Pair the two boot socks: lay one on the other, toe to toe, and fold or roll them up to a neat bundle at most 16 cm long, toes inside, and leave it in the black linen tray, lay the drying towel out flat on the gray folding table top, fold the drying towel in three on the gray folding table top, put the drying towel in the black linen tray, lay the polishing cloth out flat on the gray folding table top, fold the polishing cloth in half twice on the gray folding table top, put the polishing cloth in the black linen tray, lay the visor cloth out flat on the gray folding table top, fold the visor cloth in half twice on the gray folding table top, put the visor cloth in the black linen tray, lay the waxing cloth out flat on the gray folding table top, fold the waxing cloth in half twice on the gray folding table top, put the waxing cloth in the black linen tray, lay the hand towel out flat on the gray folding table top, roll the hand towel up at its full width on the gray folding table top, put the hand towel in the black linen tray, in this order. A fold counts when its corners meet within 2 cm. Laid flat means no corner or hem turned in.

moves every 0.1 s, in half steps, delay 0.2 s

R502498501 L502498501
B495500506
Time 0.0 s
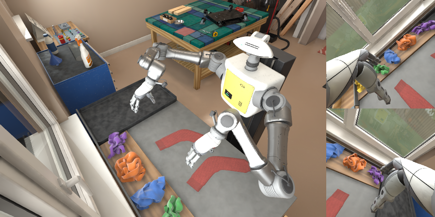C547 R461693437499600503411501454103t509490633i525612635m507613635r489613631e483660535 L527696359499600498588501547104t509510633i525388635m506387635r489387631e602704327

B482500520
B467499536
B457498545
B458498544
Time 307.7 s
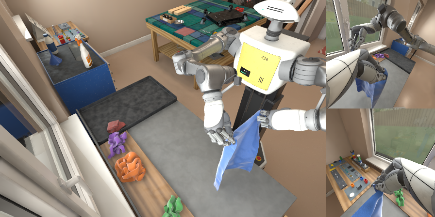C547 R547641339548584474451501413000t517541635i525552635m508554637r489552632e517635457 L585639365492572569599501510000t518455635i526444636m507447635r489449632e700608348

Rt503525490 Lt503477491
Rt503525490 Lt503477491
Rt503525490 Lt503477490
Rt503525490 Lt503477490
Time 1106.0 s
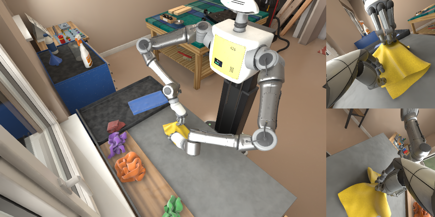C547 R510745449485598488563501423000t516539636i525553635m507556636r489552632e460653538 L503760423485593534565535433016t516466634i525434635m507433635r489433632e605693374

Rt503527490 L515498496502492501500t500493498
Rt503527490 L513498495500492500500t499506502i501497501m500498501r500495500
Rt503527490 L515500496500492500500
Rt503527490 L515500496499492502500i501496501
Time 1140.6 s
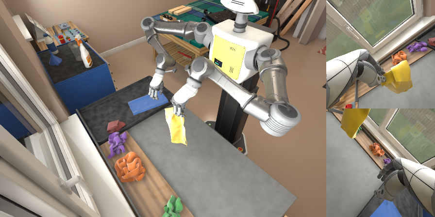C547 R478713482498600502444501417036t514525634i525577635m507577635r489577631e467640586 L507663398500600498581502559000t517461635i523445636m506445636r489448632e596639360

Lt503477491
Lt503477491
Lt503477491
Lt503477491
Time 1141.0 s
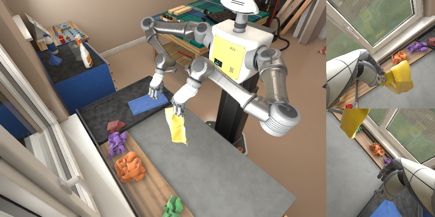C547 R478713482498600502444501417036t514525634i525577635m507577635r489577631e467640586 L507663398500600498581502559000t517461635i523445636m506445636r489448632e596639360

Lt503477491
Lt503477491
Lt503477491
R503498500498500499500 L503498502500502500500t503477491
R501498496498498496500 L503498502500508500500t503477491e508496496
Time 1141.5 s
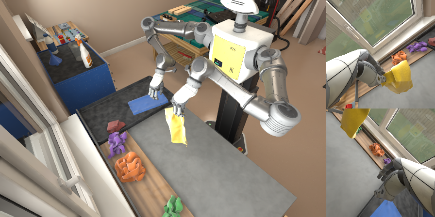C547 R478713482498600502444501417036t514525634i525577635m507577635r489577631e467640586 L507663398500600498581502559000t517461635i523445636m506445636r489448632e596639360

R500500490497496493500 L505498503502518501500t503477491
R499500484496496492500 L507498505502526501500t503477491
R498500482494496491500 L507498505500530500500t503477491
R499498480492494490500 L504498505499532502500t503477491
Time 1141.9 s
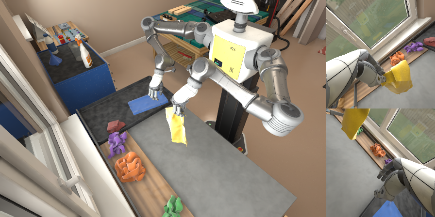C547 R478713480502600501446502416036t514525634i525577635m507577635r489577631e467639586 L507663399500600498586501551000t517461635i523445636m506445636r489448632e598638359

R498500482494494488500 L504500505502532501500t503477491
R500500483494496488500 L505500506502532501500t503477491
R498500482494496488500 L505498503500532500500t503477491
R499500480492494490500 L504498505500532500500t503477491
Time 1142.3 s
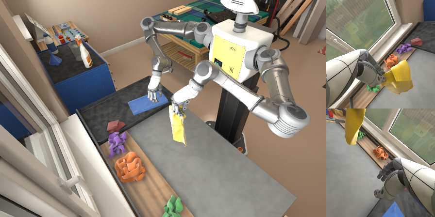C547 R477714476510599497450502414036t514525634i525577635m507577635r489577631e466639585 L508663400499600498595502530000t517461635i523445636m506445636r489448632e603639358

R499500480492494490500 L504498505502530501500t503477491
R499502480494496488500 L507498505502530501500t503477491
R498500479494496488500 L507498505500532500500t503477491
R500500478492494490500 L507498505500532500500t503477491
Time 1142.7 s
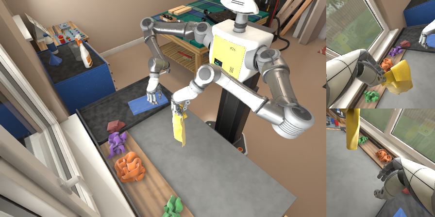C547 R477714471519598493453502412036t514525634i525577635m507577635r489577631e466640584 L508663401498600499600502507000t517461635i523445636m506445636r489448632e607640357

R500500478492494490500 L504498505502532501500t503477491
R502502480494496488500 L504498505502532501500t503477491
R499502480494496488500 L504496505500530500500t503477491
R500502478495496489500 L505498503500530500500t503477491
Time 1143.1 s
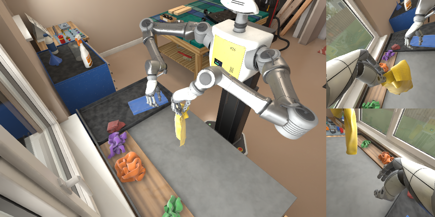C547 R477714466527596489457502410036t514525634i525577635m507577635r489577631e465640581 L509663402498600499599502483000t517461635i523445636m506445636r489448632e609640357

R499502477494494491500e489490473 L505498503500532500500t503477491
R499502477492494490500 L507498505500532500500t503477491
R500502478494496488500 L505496506500532500500t502477491
R502502477494496488500 L505498506501532498500t502477491
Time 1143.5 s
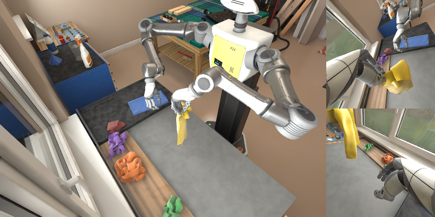C547 R477715462535593486461502408036t514525634i525577635m507577635r489577631e463639577 L510663403498600499592502461000t517461635i523445636m506445636r489448632e610640357

R500502476495496489500 L504498505501532498500t502477491
R500502476495496489500 L504498505500530500500t502477491
R502504477497496491500 L504498505500530500500t502477491
R503502475497496491500 L505500506500532500500t502477491
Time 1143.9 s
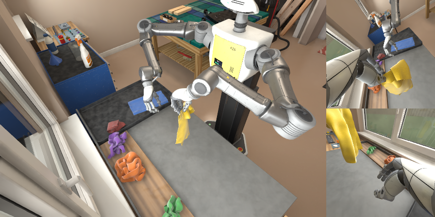C547 R477716456544588484464501407036t514525634i525577635m507577635r489577631e461637571 L510663404498600500580501441000t517461635i523445636m506445636r489448632e608641357

R502500480497498493500 L505500506500526500500t502477491
L502498504t502477491
R503498500 Lt502477491
Lt502477491
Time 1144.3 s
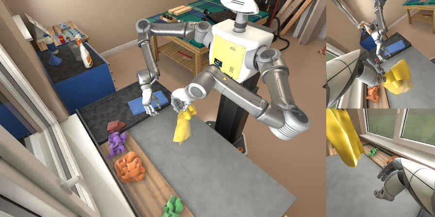C547 R477716451550585484466502406036t514525634i525577635m507577635r489577631e460634564 L511663404498600500567502426000t517461635i523445636m506445636r489448632e605642358

Lt502477491
Lt502477491
R504502491498498496500 L503500502500510500500t502477491
R505502482497496493500 L505498503500524500500t502477491
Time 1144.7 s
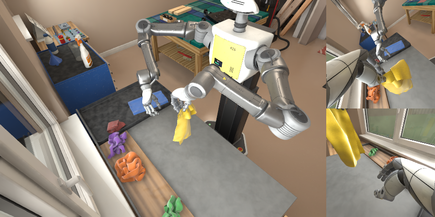C547 R477716451549585483466502406036t514525634i525577635m507577635r489577631e460634564 L511663405498600500567502426000t517461635i523445636m506445636r489448632e604642358

R503502475497496491500e494496459 L505498503500532500500t502477491e477500506
R502502472497496491500 L504500505500532500500t502477491
R502500472497496491500e496534475 L503498507500532500500t502477491e481502503
R504502476497496491500 L503496507501532498500t502477491
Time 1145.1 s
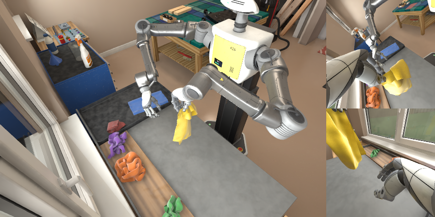C547 R478717447555582483468501405036t514525634i525577635m507577635r489577631e459633558 L511663405498600501554502416000t517461635i523446636m506445636r489448632e602642358

R503500475497496491500 L504496508501532498500t502477491
R503502475498496489500 L505498506500532500500t502477491
R504502473497496491500 L505500506498532499500t502477491
R504502473495498489500 L504500505498532499500t502477491
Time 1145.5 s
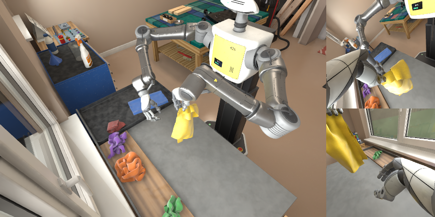C547 R478717441561577483472502404036t514525634i525577635m507577635r489577631e459641555 L512663406498600502533502406000t517461635i523446636m506445636r489448632e597642360

R504502473495498489500 L505498506500532500500t502477491
R506504475497496491500 L504498505500530500500t502477491
R505502472497496491500 L504498505500530500500t502477491
R503502471495496489500 L504498505498532499500t502477491
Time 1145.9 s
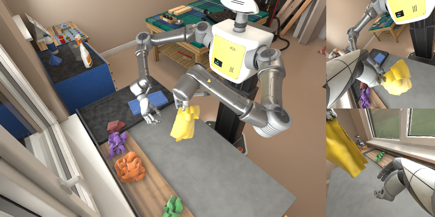C547 R479718436568572483474501403036t514525634i525577635m507577635r489577631e459650551 L512663407498600502510502400000t517461635i523445636m506445636r489448632e591643362

R502502472495496489500 L504496505498532499500t502477492
R502502472497496491500 L504498505500532500500t502477492
R505502472497498491500 L505498506500532500500t502477491e472490512
R508502471497498491500e509530460 L505498506498530499500t502477491i499514494e476474510
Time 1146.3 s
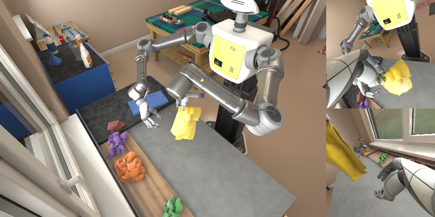C547 R480718429574566484478501403036t514525634i525577635m507577635r489577631e461659546 L513663407499600502486502401000t517461635i523445636m506445636r489448632e585643364

R507502476497498491500 L504496505498526499500t502477491e479472510
R504500481497498493500 L502496504500520500500t502478492e483476507
R506506492 L503502502500510500500t503477491
R502498497 L503498502500504500500t503477492
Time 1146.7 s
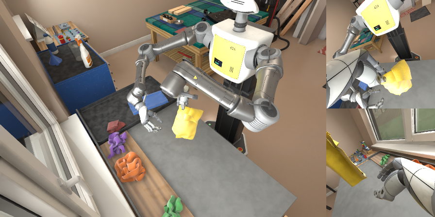C547 R481719424578560484480501402036t514525634i525577635m507577635r489577631e462664539 L513663408499600502466502406000t517461635i527446636m506444636r489447632e581639366

L503498502t503477492
Lt503477492
Lt503476492m500508496
Lt503476492
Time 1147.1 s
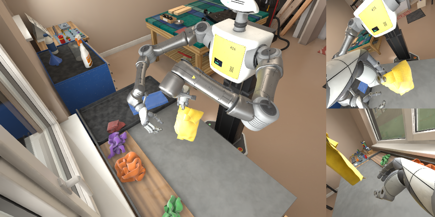C547 R481719423579560484480501402036t514525634i525577635m507577635r489577631e463666537 L513663408499600502463502407000t517461635i527447635m506444636r489447632e580638366

Lt503476491
Lt503476491
Lt503476491m500509496
Lt503476491
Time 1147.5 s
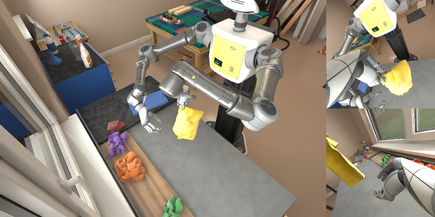C547 R481719423579560484480501402036t514525634i525577635m507577635r489577631e463666537 L513663408500600502463502407000t517461635i527446636m506444636r489447632e580638366

Lt503476491
Lt503476491
Lt503476491
Lt503476491
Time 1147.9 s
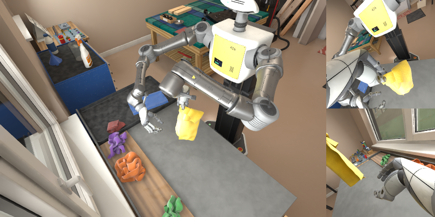C547 R481719423579560484480501402036t514525634i525577635m507577635r489577631e463666538 L513663408500600502463502407000t517461635i527447635m507444637r489448632e580638366

L503500502t503476491
Lt503476491
L503498502t503476491
Lt503476491
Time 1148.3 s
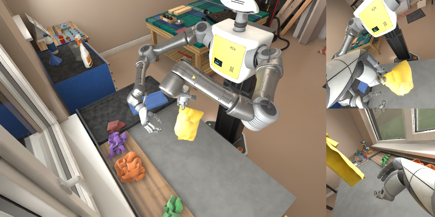C547 R481719423579560484480501402036t514525634i525577635m507577635r489577631e463666538 L513663408500600502463502407000t517461635i527447635m507444637r489448632e580638366

Lt503476491
Lt503476491
Lt503476491
Lt503476491
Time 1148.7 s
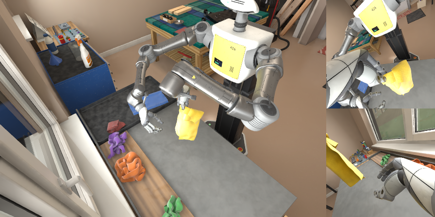C547 R481719423579560484480501402036t514525634i525577635m507577635r489577631e463666538 L513663408500600502463502407000t517461635i527447635m507444637r489448632e580638366

Lt503476491
Lt503476491
Lt503476491
Lt503476491
Lt503476491
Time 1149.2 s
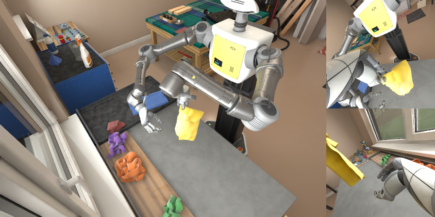C547 R481719423579560484480501402036t514525634i525577635m507577635r489577631e463666538 L513663408500600502463502407000t517461635i527447635m507444637r489448632e580638366

Lt503476491
Lt503476491
Lt503476491
Lt503476491
Lt503476491
Lt503476491
Lt503476491
Lt503476491
Lt503476491
Lt503476491
Lt503476491
Lt503476491
Lt503476491
Lt503476491
Lt503476491
Lt503476491
Lt503476491
Lt503476491
Lt503476491
Lt503476491
Lt503476491
Lt503476491
Lt503476491
Lt503476491
Lt503476491
Lt503476491
Lt503476491
Lt503476491
Lt503476491
Lt503476491
Lt503476491
Lt503476491
Re505522496 Lt503476491
Re512544501 Lt503476491
Re519560501 Lt503476491
Re524564500 Lt503476491
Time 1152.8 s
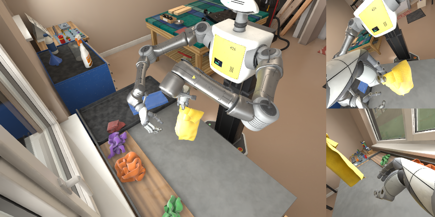C547 R481719423579560484480501402036t514525634i525577635m507577635r489577631e463667538 L513663408500600502463502407000t517461635i527447635m507444637r489448632e580638366

Ri500499500m500499500r500499500e527566497 Lt503476491
R505498503498504499500t500503500i500496500m500496500r500496500e521550505 Lt503476491
R510496507498510499500t500505499i500497499m500498499 Lt503476491
R515494510498520499500t500499500i500499500m500499500r500499500 Lt503476491
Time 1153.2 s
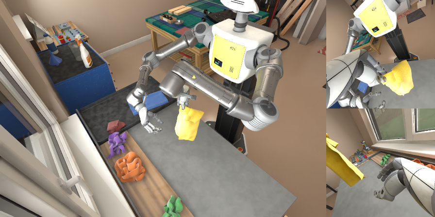C547 R481719423579560484480501402035t514525634i525576635m507576635r489577631e467679540 L513663408500600502463502407000t517461635i527447635m507444637r489448632e580638366

R519492515500528497500t500501500i500499500m500499500r500499500 Lt503476491
R522492518500532497500t500507499i500496500m500498500 Lt503476491
R525492517498532499500t500499500i500501500m499500500r500499500 Lt503476491
R524492514497532498500t500500501i500500501m500499500 Lt503476491
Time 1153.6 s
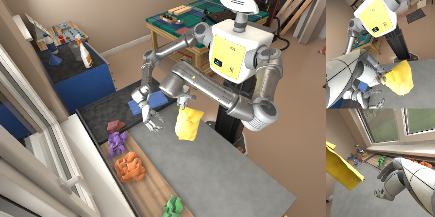C547 R483718424576559472464501407030t515527634i525573635m507574635r489574631e468681548 L513663408500600502463502407000t517461635i527447635m507444637r489448632e580638366

R526492511498530496500t500506499i500496499m500497499 Lt503476491
R529492508496530495500t500498500i500499500m501500500 Lt503476491
R527492507496532495500t500499500 Lt503476491
R523494506497532498500 Lt503476491
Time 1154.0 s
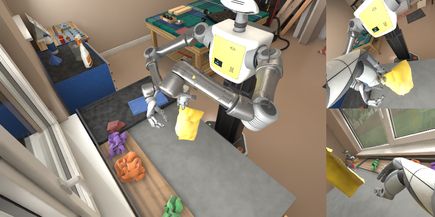C547 R488716426568557455445501417023t515531633i525570635m506571635r489573631e469681559 L513663408500600502463502407000t517461635i527447635m507444637r489448632e580638366

R519494504498532499500 Lt503476491
R519496501498534499500m499500500 Lt503476491
R520498499497534498500 Lt503476491
R524498497497532498500 Lt503476491
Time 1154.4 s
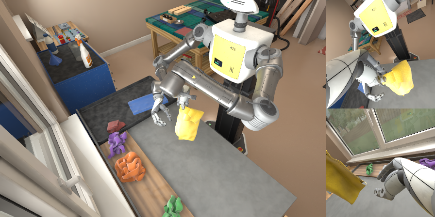C547 R492714426557555439427500432028t515528634i525572635m507573635r489573631e483703563 L513663408500600502463502407000t517461635i527447635m507444637r489448632e580638366

R525498496498532499500 Lt503476491
R525498493498534499500e580564458 Lt503476491
R524498490498534499500 Lt503476491
R525498486498532499500 Lt503476491
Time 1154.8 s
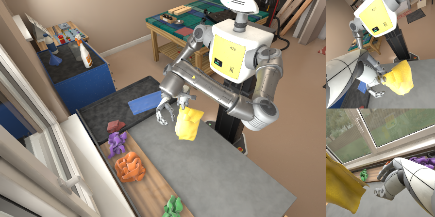C547 R495713425541553426413500451028t515528634i525572635m506573635r489573631e500720559 L513663408500600502463502407000t517461635i527447635m507444637r489448632e580638366

R526498484501532498500 Lt503476491
R523500484501528498500e567528449 Lt503476491
R518502488500522500500e542514464 Lt503476491
R510502492500512500500 Lt503476491
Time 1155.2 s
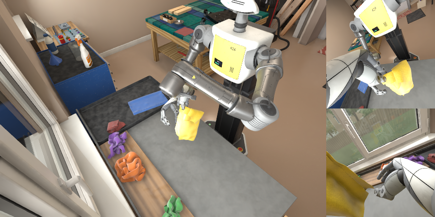C547 R500712422524552418404500472028t515528634i525572635m506573635r489573631e517730549 L513663408500600502463502407000t517461635i527447635m507444637r489448632e580638366

Lt503476491
R500500503500502500500 Lt503476491
Lt503476491
Lt503476491
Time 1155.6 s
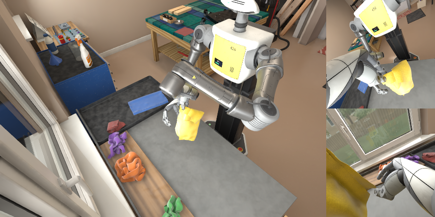C547 R501713420518552417402500480028t515528634i525572635m506573635r489573631e523732545 L513663408500600502463502407000t517461635i527447635m507444637r489448632e580638366

R502498501 Lt503476491
Lt503476491
L500498503t503476491
Lt503476491
R499498504 Lt503476491
Lt503476491
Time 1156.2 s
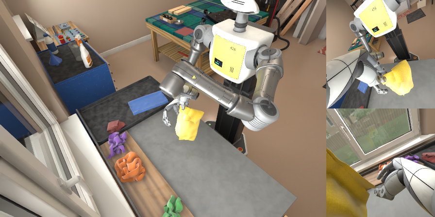C547 R501713420517552416402500480028t515528634i525572635m506573635r489573631e524733545 L513663408500600502463502407000t517461635i527447635m507444637r489448632e580638366

Lt503476491
Lt503476491
Lt503476491
Lt503476491
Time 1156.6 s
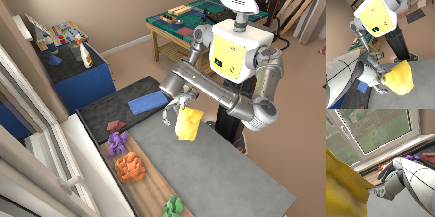C547 R501713420517552416402500480028t515528634i525572635m506573635r489573631e524733545 L513663408500600502463502407000t517461635i527447635m507444637r489448632e580638366

Lt503476491
Lt503476491
Lt503476491
Lt503476491
Lt503476491
Lt503476491
Lt503476491
Lt503476491
Lt503476491
Lt503476491
Lt503476491
Lt503476491
Lt503476491
Lt503476491
Lt503476491
Lt503476491
Lt503476491
Lt503476491
Lt503476491
Lt503476491
Lt503476491
Lt503476491
Lt503476491
Lt503476491
Lt503476491
Lt503476491
Lt503476491
Lt503476491
Lt503476491
Lt503476491
Lt503476491
Lt503476491
Lt503476491
Lt503476491
Lt503476491
Lt503476491
Lt503476491
Lt503476491
Lt503476491
Lt503476491
Lt503476491
Lt503476491
Lt503476491
Lt503476491
R502498501 Lt503476491
R502498497 Lt503476491
R502500490 Lt503476491
R505502482 Lt503476491
R507502476e480492479 Lt503476491
R508504471e464484482 Lt503476491
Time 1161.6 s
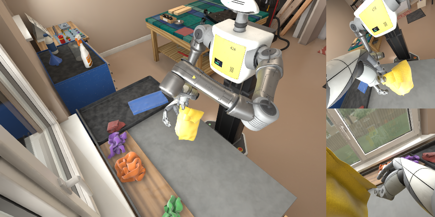C547 R501713419517552416402500480028t515528634i525572635m506573635r489573631e524733544 L513663408500600502463502407000t517461635i527447635m507444637r489448632e580638366

R507506473 Lt503476491
R506504477 Lt503476491
R505502482 Lt503476491
Lt503476491
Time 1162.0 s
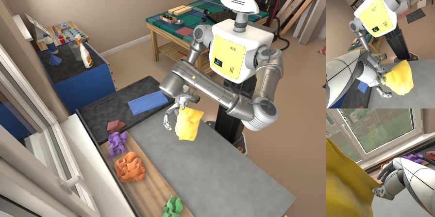C547 R502714412517552416402500480028t515528634i525572635m506573635r489573631e520731540 L513663408500600502463502407000t517461635i527447635m507444637r489448632e580638366

R501500498 Lt503476491
R500500503e490498500 Lt503476491
Lt503476491
Lt503476491
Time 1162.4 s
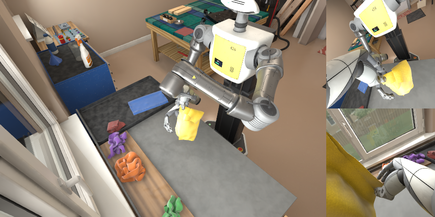C547 R503715410517552416402500480028t515528634i525572635m506573635r489573631e521731537 L513663408499600502463502407000t517461635i527447635m507444637r489448632e580638366

Lt503476491
Rt500502500i500497500m500498500r500497500 Lt503476491
Rt501504500i500495500m500496500r500495500 Lt503476491
Ri500495500m500496500r500495500 Lt503476491
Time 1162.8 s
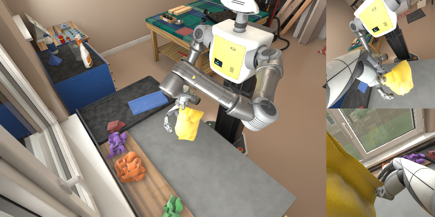C547 R503715410517552416402500480028t515528634i525572635m506573635r489573631e520731537 L513663408500600502463502407000t517461635i527447635m507444637r489448632e580638366

Rt501503500i500495500m500496500r500495500 Lt503476491
Rt500503500i500495500m500496500r500495500 Lt503476491
Ri500495500m500496500r500495500 Lt503476491
Rt500503500i500495500m500496500r500495500 Lt503476491
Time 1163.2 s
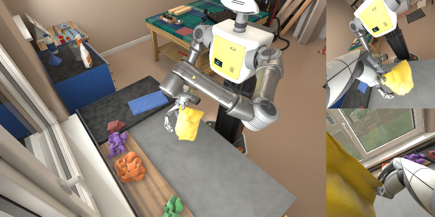C547 R503715410517552416402500480018t516532634i525566635m506568635r489567631e520731537 L513663408500600502463502407000t517461635i527447635m507444637r489448632e580638366

Rt500503500i500495500m500496500r500495500 Lt503476491
Rt501503500i500495500m500496500r500495500 Lt503476491
Rt501503500i500494500m500495500r500495500 Lt503476491
Rt501503500m500495500r500496500 Lt503476491
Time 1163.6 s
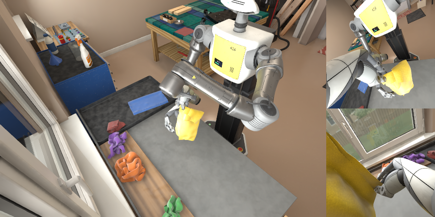C547 R503715410517552416402500480009t516536634i525560636m506563635r489560631e520731537 L513663408500600502463502407000t517461635i527447635m507444637r489448632e580638366

Rt501503500m500495500r500497500 Lt503476491
Rt500503500m500495500 Lt503476491
Rt501503501 Lt503476491
Rt501503501i500497499m500495500r500496500 Lt503476491
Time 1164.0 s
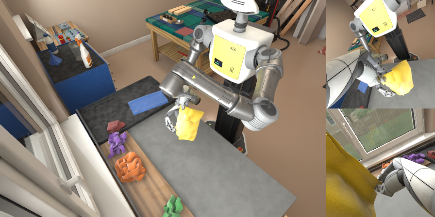C547 R503715410517552416402500480000t517539634i525555636m506557635r489556631e520731537 L513663408500600502463502407000t517461635i527447635m507444637r489448632e580638366

Rt501505500i500496499 Lt503476491
Rt501507500 Lt503476491
Rt501508499m500497499 Lt503476491
Rt501508498i498496499 Lt503476491
